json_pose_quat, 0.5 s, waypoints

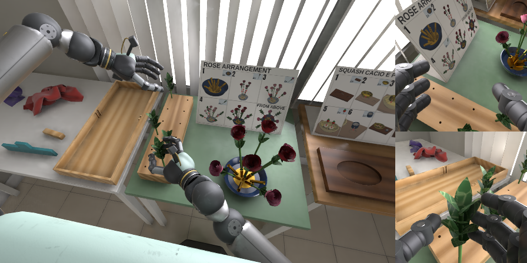R 410 188 219, 61 73 -31, 78 -62 8, 34, tips 0 -33 145, 23 31 146, 0 19 146, -23 14 147. L 618 249 332, 31 -74 -59, -92 -40 1, 74, tips 0 47 145, 23 -45 147, 0 -45 147, -23 -45 146. Base. Camera 127 16 740, 59 11 -80, 18 -98 0
{"right": {"position": [0.410, 0.188, 0.219], "rotation": [0.228, -0.716, -0.373, -0.543], "gripper": 0.034, "thumb": [0.000, -0.033, 0.145], "index": [0.023, 0.031, 0.146], "middle": [0.000, 0.019, 0.146], "ring": [-0.023, 0.014, 0.147]}, "left": {"position": [0.618, 0.249, 0.332], "rotation": [0.251, 0.746, -0.489, 0.375], "gripper": 0.074, "thumb": [0.000, 0.047, 0.145], "index": [0.023, -0.045, 0.147], "middle": [0.000, -0.045, 0.147], "ring": [-0.023, -0.045, 0.146]}, "base": [0.000, 0.000, 0.000]}

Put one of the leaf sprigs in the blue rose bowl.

{"right": {"position": [0.409, 0.188, 0.250], "rotation": [0.228, -0.717, -0.374, -0.543], "gripper": 0.015, "thumb": [0.000, -0.027, 0.144], "index": [0.023, 0.027, 0.146], "middle": [0.000, 0.014, 0.145], "ring": [-0.023, 0.010, 0.146]}, "left": {"position": [0.618, 0.249, 0.333]}}
